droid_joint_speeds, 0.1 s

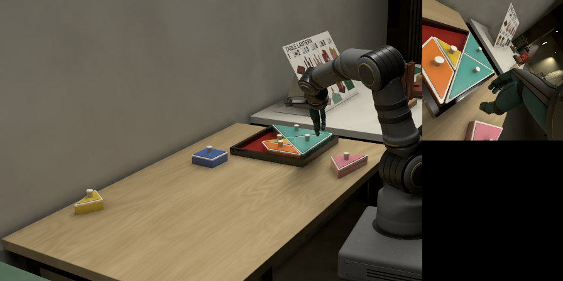R joints -53 14 -89 113 -28 43 64, 370 -283 909, -6 -9 -99, 15 -99 8, 32, tips 13 17 105, 17 61 105, 3 61 105. Torso joints 404. Base. Camera -189 1501 1497, 44 -84 -31, -89 -45 -4

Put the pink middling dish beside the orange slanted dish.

[-1.42, 0.65, -1.75, 0.67, 0.76, -0.24, -0.78, 0.61, 0.000, 0.000, 0.000, 0.000, 0.000, 0.000, 0.000, 0.000, 0.000, -0.004, 0.000, 0.000, 0.00]
